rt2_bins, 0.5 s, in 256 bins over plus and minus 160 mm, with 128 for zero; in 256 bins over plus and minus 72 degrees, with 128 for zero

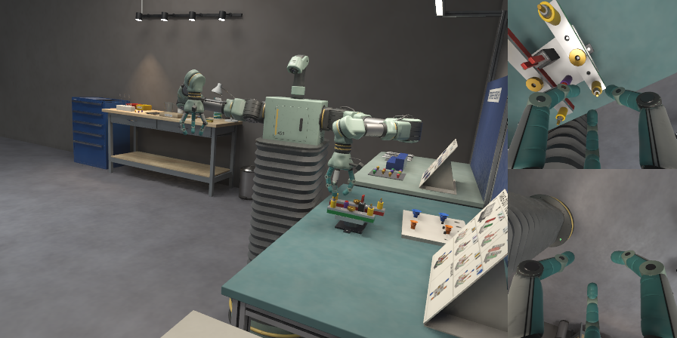R 284 -421 269, 0 0 -100, 1 -100 0, 63, tips 0 -39 147, 34 20 147, -34 20 147. L 442 293 141, 1 0 -100, 99 -10 1, 44, tips 0 31 146, 26 -15 147, -25 -15 146. Base. Camera 1818 453 513, -92 -33 -23, -36 93 7

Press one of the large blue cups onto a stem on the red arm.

0 128 128 128 128 128 128 143 128 128 128 128 128 128 128 128 128 70 196 134 129 128 132 160 128 128 128 128 128 128 128 128 128 128 128 128
